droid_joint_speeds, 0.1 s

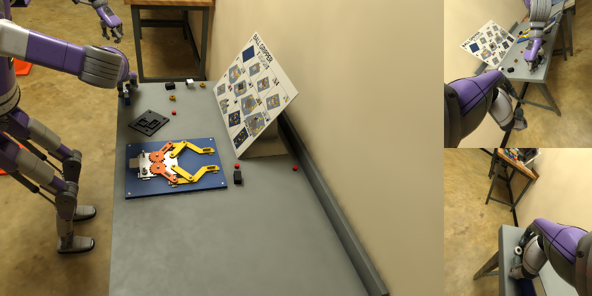R joints 98 18 -118 108 31 -41 62, 370 92 838, 0 0 -100, 51 86 -1, 16, tips 17 25 107, 17 68 108, 6 44 74, -10 40 66. L joints 111 102 -110 129 94 -41 -26, 326 311 957, -1 0 -100, -70 72 1, 17, tips 17 -25 107, 17 -69 108, 6 -44 74, -10 -40 66. Torso joints 476. Base. Camera 454 -982 1575, 23 68 -70, 97 -22 10

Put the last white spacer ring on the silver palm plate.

[-0.04, 0.00, 0.00, -0.02, -0.03, 0.00, 0.00, 0.84, 0.000, 0.000, 0.000, 0.000, 0.000, 0.000, 0.000, 0.000, 0.000, 0.000, 0.000, 0.000, 0.00, 0.00, 0.00, 0.00, 0.00, 0.00, 0.00, 0.83, 0.000, 0.000, 0.000, 0.000, 0.000, 0.000, 0.000, 0.000, 0.000, 0.000, 0.000, 0.000, 0.000, 0.000, 0.000, 0.00]
